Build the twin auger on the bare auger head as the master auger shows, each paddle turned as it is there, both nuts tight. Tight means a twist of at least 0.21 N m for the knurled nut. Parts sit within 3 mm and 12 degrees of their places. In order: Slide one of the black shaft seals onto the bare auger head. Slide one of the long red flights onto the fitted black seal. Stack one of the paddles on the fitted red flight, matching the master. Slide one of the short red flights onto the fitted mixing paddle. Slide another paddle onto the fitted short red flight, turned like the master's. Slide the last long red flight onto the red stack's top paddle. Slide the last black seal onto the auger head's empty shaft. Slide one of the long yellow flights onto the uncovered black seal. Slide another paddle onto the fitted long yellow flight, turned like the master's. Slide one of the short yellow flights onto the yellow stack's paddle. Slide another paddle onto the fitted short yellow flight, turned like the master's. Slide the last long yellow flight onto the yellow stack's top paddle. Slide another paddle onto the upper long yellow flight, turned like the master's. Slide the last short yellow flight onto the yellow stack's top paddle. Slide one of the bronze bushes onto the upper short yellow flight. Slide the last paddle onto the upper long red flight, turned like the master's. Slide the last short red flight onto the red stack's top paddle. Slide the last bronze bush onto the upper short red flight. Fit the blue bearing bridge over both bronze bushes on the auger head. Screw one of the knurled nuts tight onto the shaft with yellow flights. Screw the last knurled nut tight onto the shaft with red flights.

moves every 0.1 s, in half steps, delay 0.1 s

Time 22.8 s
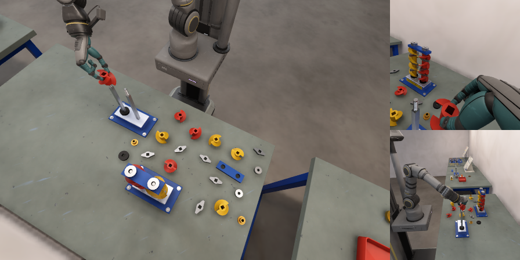C564 R432616349547587481462500407012t513521605i512555605m505538553e483551418

R500564500500502500500
R498582499
R500604500
R498622499
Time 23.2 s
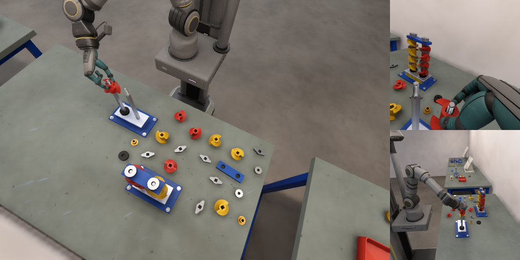C564 R432628348546586481461500408012t513521605i512555605m505538553e480553415

R498630499
R500626500
R500616500
R500592500
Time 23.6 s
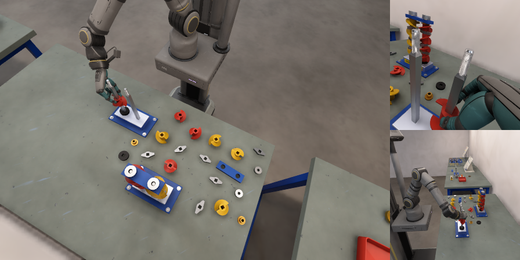C564 R432651348547586481461500408012t513521605i513555605m505538553e472558407

R500566500
R500534500
R500514500
hold
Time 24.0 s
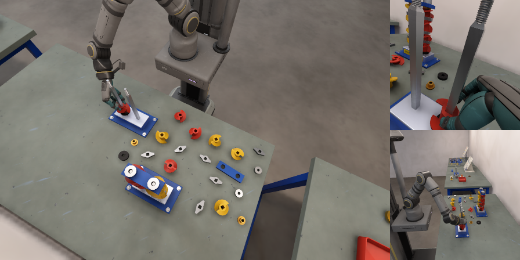C564 R432662348546586481461500408012t513521605i513555605m505538553e465563402

hold
Rt500507499i501494499
Rt499500500i500500501
Rt500499500i500501500
R497498501t500498500i500501500
R488482504t500498500i500502499
R471460511t500497500i500502500
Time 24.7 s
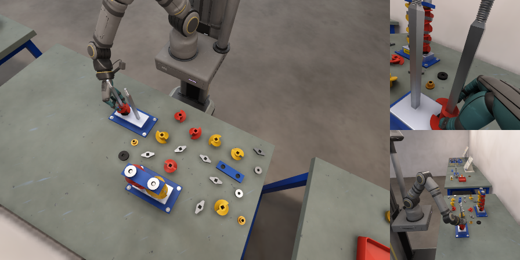C564 R432662349546587481461500408015t513519605i512557606m505538553e465563402

R442446524t500494500i500508500m500499504
R420438533i500507500m500500505
R425414530500500500500t500497500m500500505
R448386522m500500505
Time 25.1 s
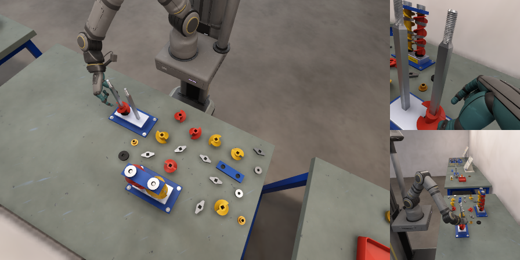C564 R424654352546587481461500408023t513514605i512563606m505537556e465562404

R475362510m500500504
R492352504m500499504
R498354499
R500362500m500500501
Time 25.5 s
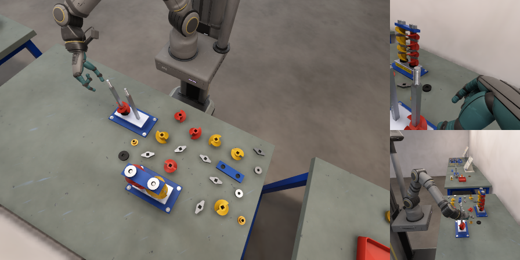C564 R417632355546587481461500408024t513514605i512565606m505537561e470558410

R500390500
R500420500
R501456498
hold
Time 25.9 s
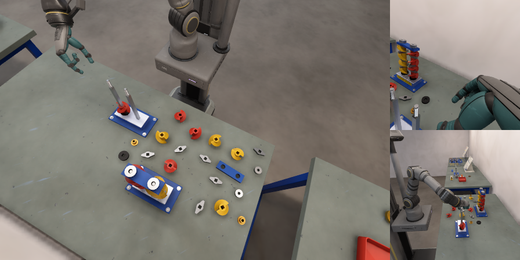C564 R417611355546587481461500408024t513513605i512565606m505537562e475554414

hold
hold
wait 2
R500502500
R500510500e502510494
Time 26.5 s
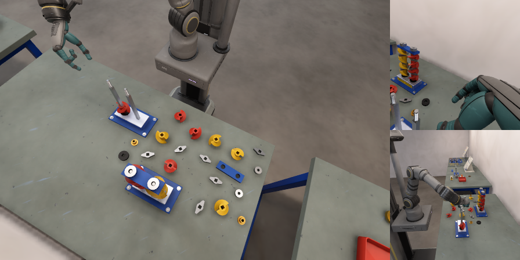C564 R417609355546587481461500408024t513513605i512565606m505537562e476554414

R498522499e502522494
R498536499e502538494
R498546499e501546498
R500558500e500550500
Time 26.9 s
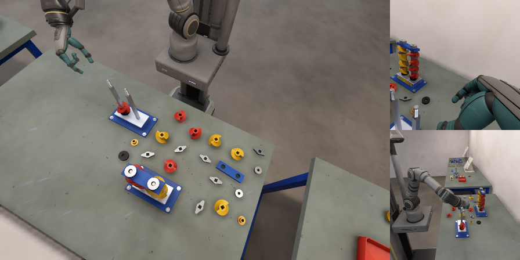C564 R417614355546587481461500408024t513513605i512565606m505537562e476559413

R500562500e498552499
R500558500e500552500
R498554499e500552500
R500548500e500550500
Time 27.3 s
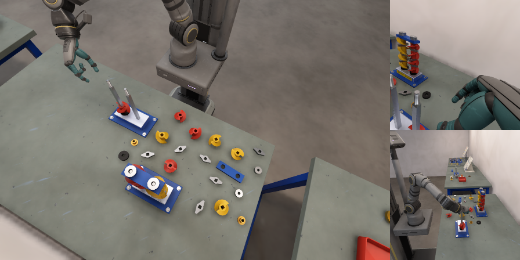C564 R417624355546587481461500408024t513513605i512565606m505537562e475566413

R498550499e500550500
R500546500e500550500
R498550499e500550500
R500546500e502550501
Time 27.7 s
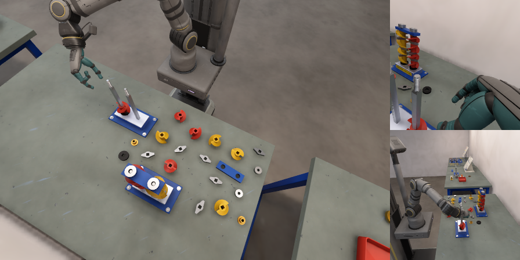C564 R417634355546587481461500408024t513513605i512565606m505537562e476578413

R500552500e500550500
R500550500e500550500
R498550499e500550500
R498548499e500550500
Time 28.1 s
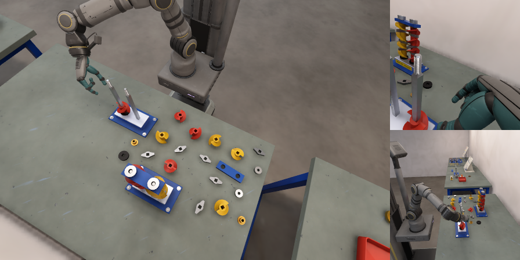C564 R417642355546587481461500408024t513513605i512565606m505537562e476584413

R500548500e500550500
R500548500e500550500
R500548500e500550500
R498550499e500550500
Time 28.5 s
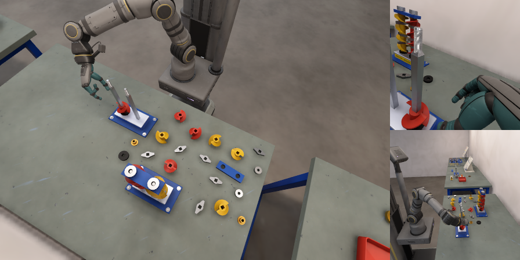C564 R417651355546587481461500408024t513513605i512565606m505537562e476595413

R500548500e500550500
R501538498e501550503
R501524498e503538503
hold
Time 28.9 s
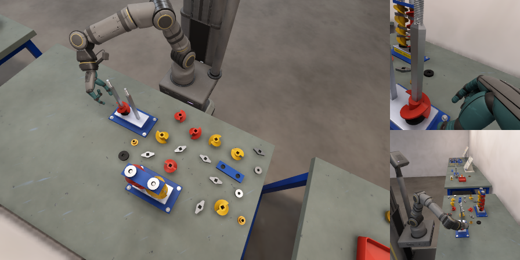C564 R417658355546587481461500408024t513513605i512565606m505537562e476602413

hold
hold
R497478501t500499500i500501500
R497450503
R496408505
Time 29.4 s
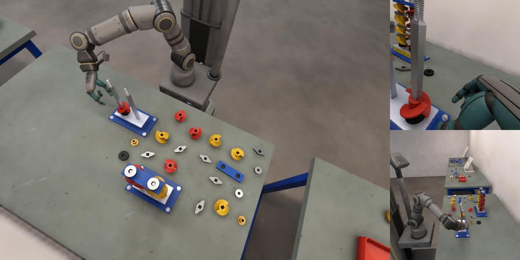C564 R417658355546587481461500408025t513513605i512565606m505537562e476605414

R499380504
R505358498500498500500
R518354492
R540360478
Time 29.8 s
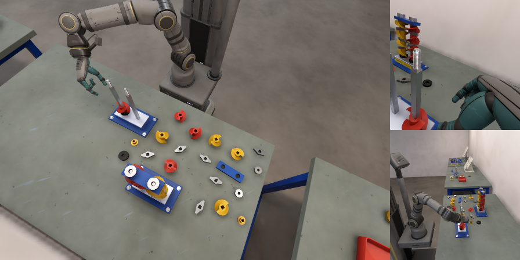C564 R417639355546587481461500408026t513513605i512566606m505537562e477604415

R564372464
R591398448498498499500
R610426436
R624458428
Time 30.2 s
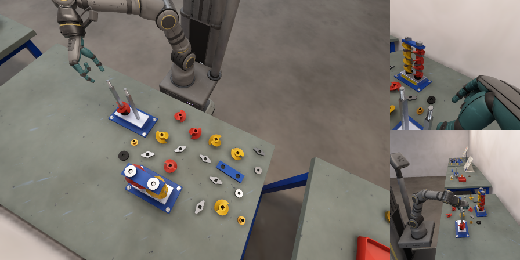C564 R426616350546587481462500407026t513513605i512566606m505537562e479603415

R630480423501498498500
R632496422
R633502420500496500500
R632506422
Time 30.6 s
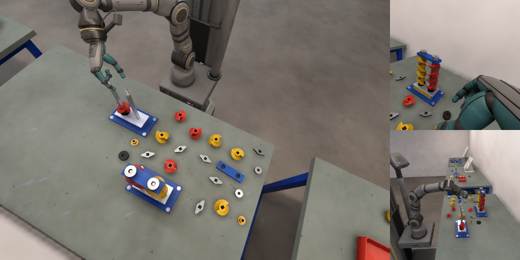C564 R452611335547587482463501407026t513513605i512566606m505537562e489600421

R632508422
R633512427
R635518432498498499500
R637528439
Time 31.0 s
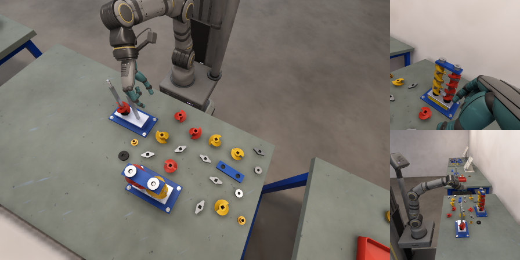C564 R476612322546587483464500407026t513513605i512566606m505537562e493600421

R638536448
R637546456
R638554465
R635562474
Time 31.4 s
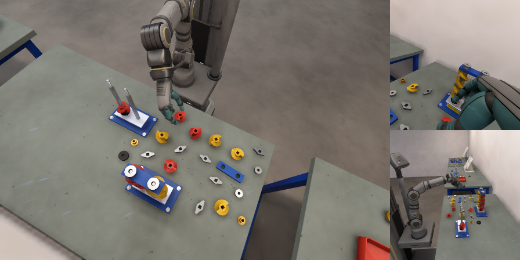C564 R501619313547587483465500406026t513513605i512566606m505537562e496600421

R634570482500498500500
R631576492
R629582495
R628584499
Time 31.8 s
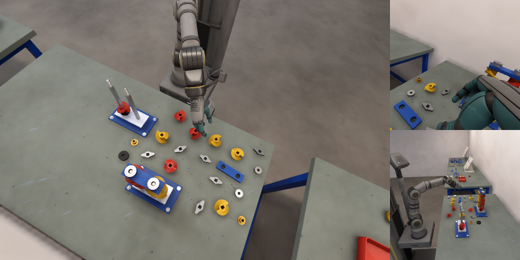C564 R525632310547587483466500406026t513513605i512566606m505537562e498600420

R627584501
R626584503
R626584503499498497500
R625586502
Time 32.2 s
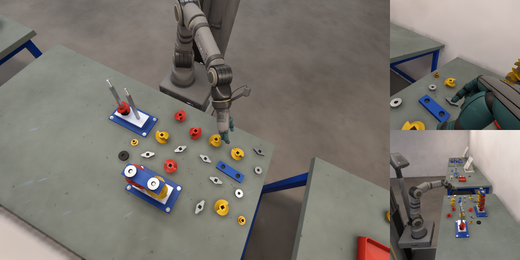C564 R545645310546587483466500406026t513513605i512566606m505537562e500601416

R625586502
R616586501
R606584502
R576574502
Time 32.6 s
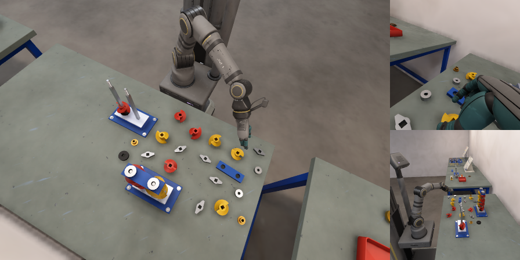C564 R569662310547587484467500406026t513513605i512566606m505537562e508606403

R546560502
R517534500
R504516499500500500500
hold
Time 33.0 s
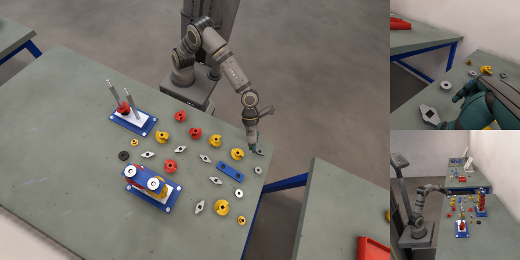C564 R578672310547587483467500406026t513513605i512566606m505537562e513608400

hold
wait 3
R496498501
R496496501
hold
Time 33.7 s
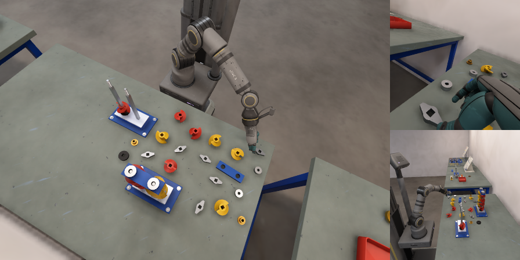C564 R578672310547587483467500406026t513513605i512566606m505537562e513608400

hold
hold
R515510493
R530520487
R541532485
